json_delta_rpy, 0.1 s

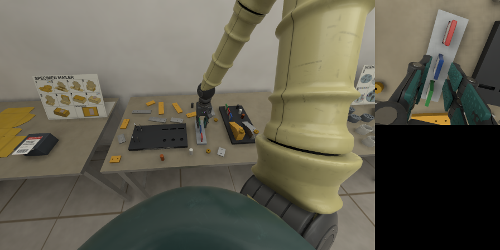R 550 -366 91, 0 1 -100, 44 90 1, 30. Base. Head -28 47. Camera 121 -40 653, 60 -32 -73, -47 -88 0

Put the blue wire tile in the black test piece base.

{}
